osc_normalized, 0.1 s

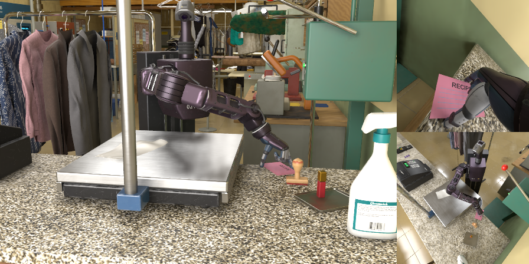R 497 59 958, 0 0 -100, 71 71 0, 60, tips 14 -10 103, 12 88 104, 5 36 63, -8 34 56, -18 33 49. Camera 1430 -895 1371, -80 55 -22, 57 82 0

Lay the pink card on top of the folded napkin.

[-0.009, 0.000, 0.002, 0.001, -0.002, -0.089, -0.39, 0.000, 0.000, 0.000, 0.000, 0.000, 0.000, 0.000, 0.000, 0.000, 0.000, 0.000, 0.000, 0.000, 0.000, 0.000]
